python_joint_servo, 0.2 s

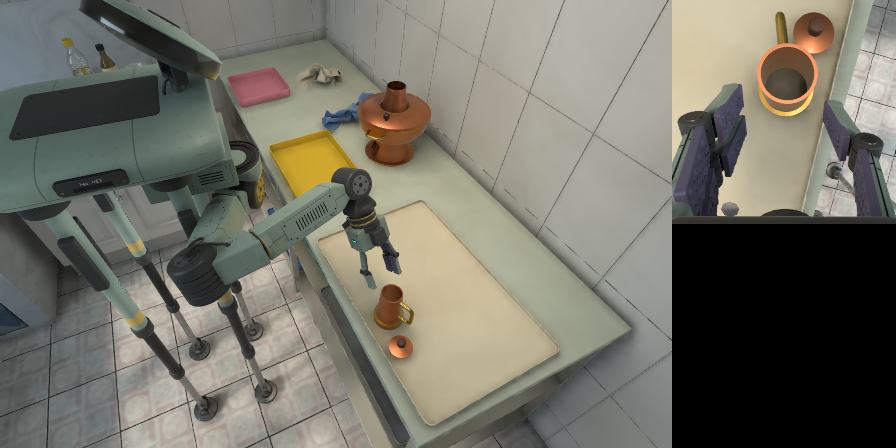R joints 114 104 -71 133 -95 94 -91, 501 -333 152, 18 -45 -88, -93 -37 0, 61. Torso joints 614. Base. Camera 229 -826 945, 20 64 -74, 95 -32 -1
arm.servo_j([1.994, 1.815, -1.235, 2.328, -1.664, 1.636, -1.593])
arm.gripper.move(0.061)
torso.move(0.614)
base.move(0.000, 0.000, 0.000)

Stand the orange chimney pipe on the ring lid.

arm.servo_j([2.006, 1.814, -1.227, 2.305, -1.660, 1.632, -1.633])
arm.gripper.move(0.085)
